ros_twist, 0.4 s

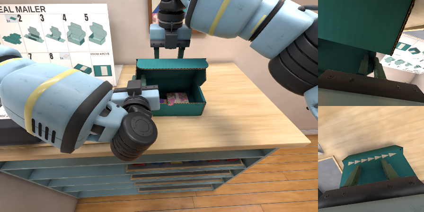R 620 -54 971, 1 0 -100, -3 -100 0, 60. L 564 42 961, 100 2 -6, -2 100 -4, 16. Base. Head -3 46. Camera 233 -4 1181, 70 -4 -72, -5 -100 0

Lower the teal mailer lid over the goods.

right_twist: {linear: {x: -0.005, y: -0.003, z: -0.003}, angular: {x: -0.02, y: 0.02, z: 0.00}}
right_gripper: {position: 0.060}
left_twist: {linear: {x: -0.125, y: 0.000, z: 0.011}, angular: {x: 0.11, y: 0.27, z: -0.23}}
left_gripper: {position: 0.016}
cmd_vel: {linear: {x: 0.000, y: 0.000}, angular: {z: 0.000}}
head: {pan: 0.00, tilt: 0.00}
